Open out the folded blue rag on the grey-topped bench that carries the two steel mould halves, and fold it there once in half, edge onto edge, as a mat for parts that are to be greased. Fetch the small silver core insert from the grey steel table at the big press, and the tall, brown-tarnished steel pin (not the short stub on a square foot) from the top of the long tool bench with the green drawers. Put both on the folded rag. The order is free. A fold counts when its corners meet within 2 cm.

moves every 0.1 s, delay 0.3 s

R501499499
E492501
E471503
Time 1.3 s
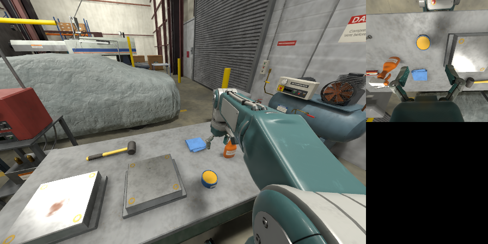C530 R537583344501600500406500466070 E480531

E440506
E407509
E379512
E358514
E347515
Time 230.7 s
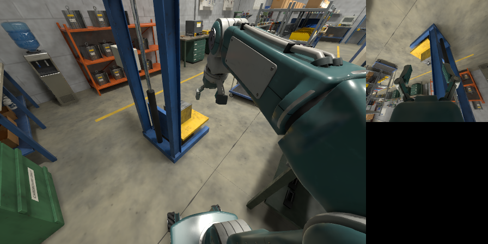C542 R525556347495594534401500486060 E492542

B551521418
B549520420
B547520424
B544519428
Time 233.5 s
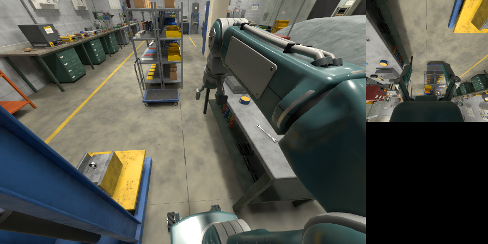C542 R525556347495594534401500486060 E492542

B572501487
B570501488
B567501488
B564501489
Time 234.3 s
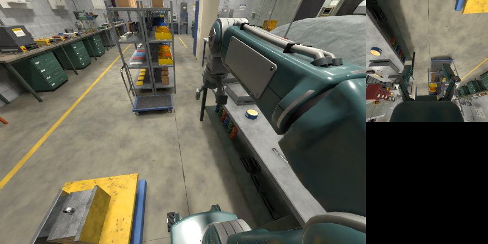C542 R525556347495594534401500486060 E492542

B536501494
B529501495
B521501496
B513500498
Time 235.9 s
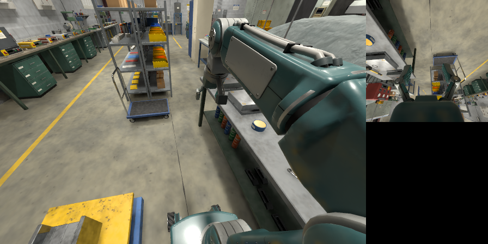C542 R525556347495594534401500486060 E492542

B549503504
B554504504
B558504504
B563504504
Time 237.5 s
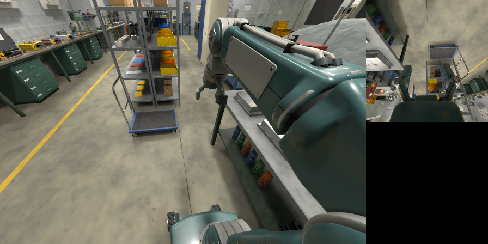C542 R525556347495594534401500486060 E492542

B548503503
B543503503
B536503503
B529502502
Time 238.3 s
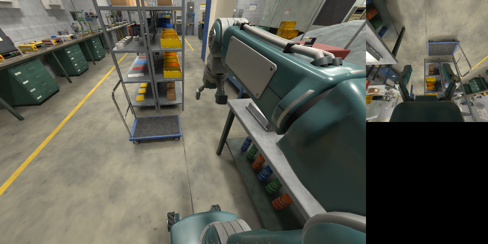C542 R525556347496594534401500486060 E492542

B506501505
B513503510
B520505515
B525507520
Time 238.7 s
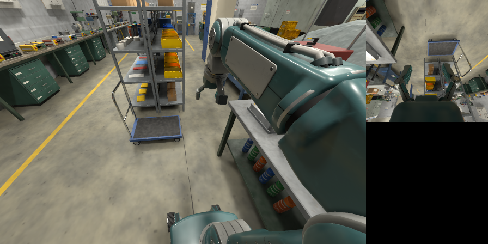C542 R525556347495594534401500486060 E492542

B531508525
B536509530
B542510534
B546511537
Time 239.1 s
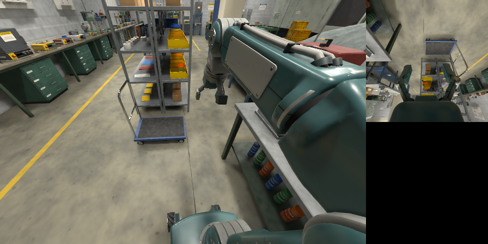C542 R525556347495594534401500486060 E492542

B551513541
B555515545
B559516548
B562516551
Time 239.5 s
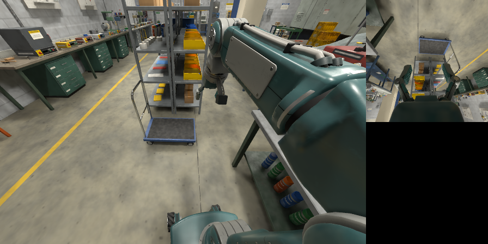C542 R525556347495594534401500486060 E492542

B565517553
B567518555
B569519557
B571520558
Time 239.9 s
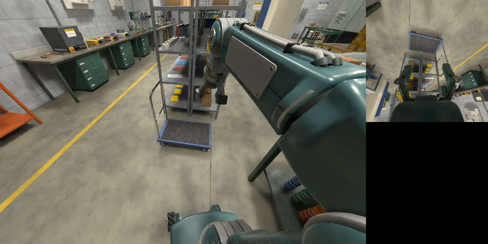C542 R524556347495594534401500486060 E492542

B571520558
B572520559
B572520559
B571519558
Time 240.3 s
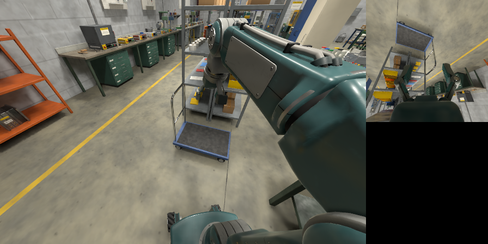C542 R524556347495594534401500486060 E492542

B569519557
B567518555
B566518554
B563517552
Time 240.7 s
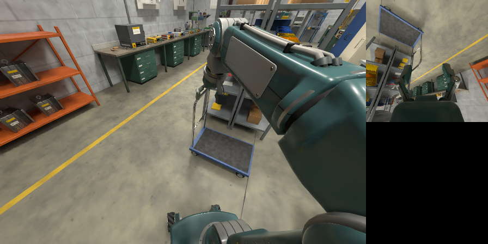C542 R525556347495594534401500486060 E492542

B560516549
B556515546
B552513542
B547512539
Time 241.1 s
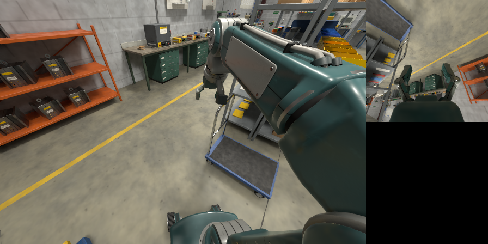C542 R525556347495594534401500486060 E492542

B543511535
B538509531
B532508526
B526506522
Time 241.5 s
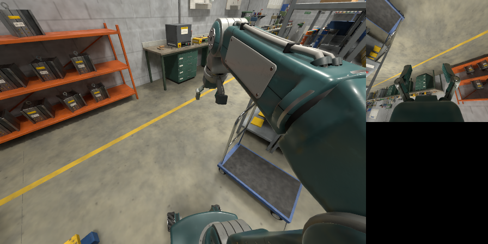C542 R525556347496594534401500486060 E492542

B521505517
B515503512
B509502507
hold
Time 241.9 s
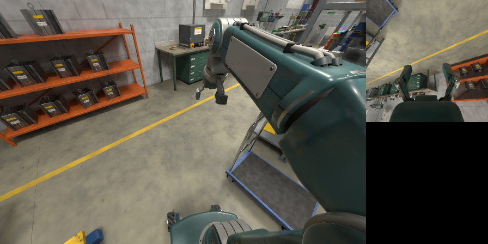C542 R525556347496594534401500486060 E492542

B503501500
B507502499
B514503498
B519503497
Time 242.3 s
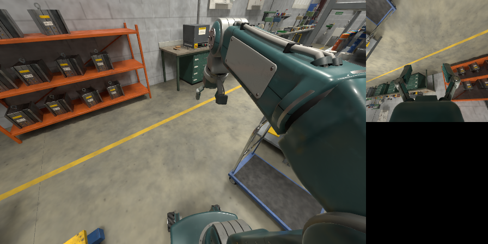C542 R525556347495594534401500486060 E492542

B524504496
B528505495
B533507495
B537507494
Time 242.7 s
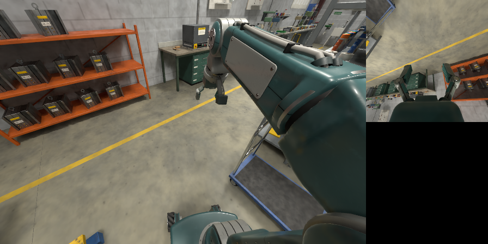C542 R525556347495594534401500486060 E492542

B541508494
B545509493
B550509492
B554510491
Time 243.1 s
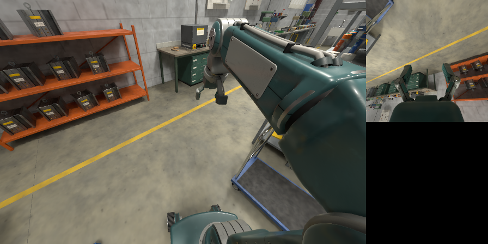C542 R525556347495594534401500486060 E492542

B557510491
B559511491
B562512490
B566513490
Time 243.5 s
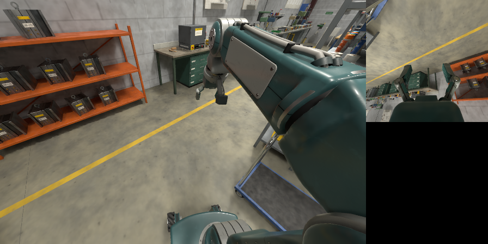C542 R525556347495594534401500486060 E492542

B568513490
B570513489
B571513488
B572513488
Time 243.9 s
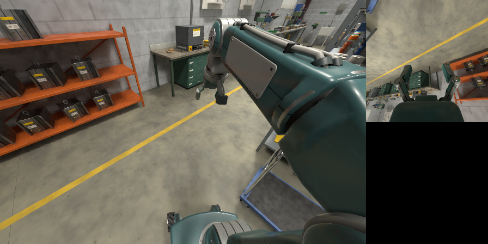C542 R525556347495594534401500486060 E492542

B574513489
B575514489
B575514488
B574514488
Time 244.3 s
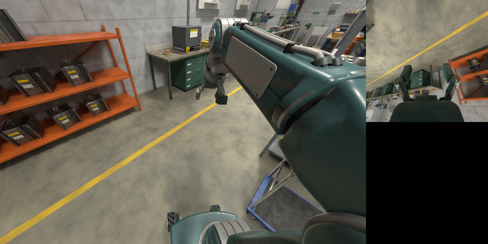C542 R525556347495594534401500486060 E492542

B574513488
B574513489
B572513489
B571514489
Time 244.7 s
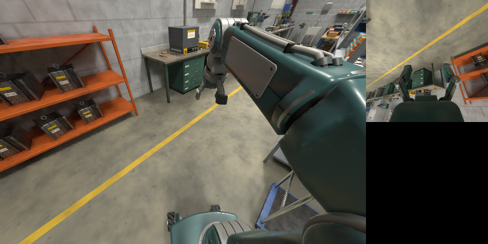C542 R525556347495594534401500486060 E492542

B569513489
B567513489
B564512490
B561511490
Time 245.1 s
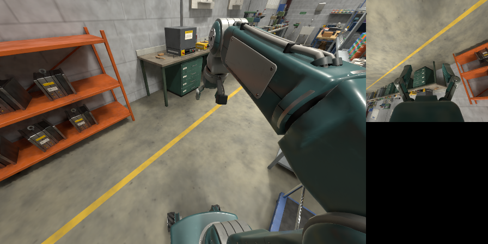C542 R525556347495594534401500486060 E492542

B559511491
B556510491
B552510492
B548509492
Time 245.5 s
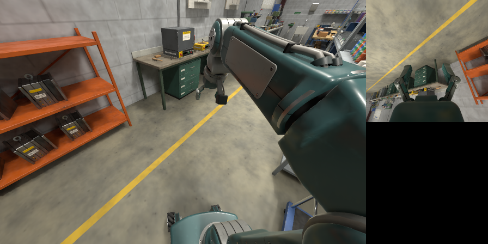C542 R525556347496594534401500486060 E492542

B544508493
B540507494
B535507495
B530506495
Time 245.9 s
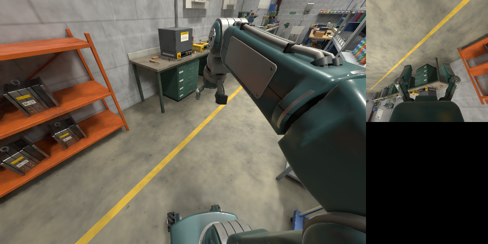C542 R525556347496594534401500486060 E492542

B526505496
B522504497
B516503497
B511502498
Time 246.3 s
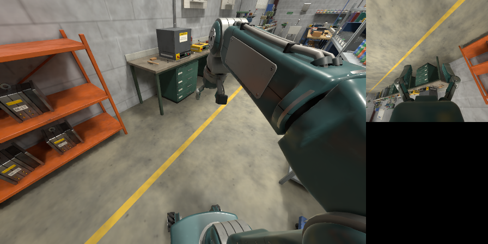C542 R525556347496594534401500486060 E492542

B506502499
hold
hold
hold
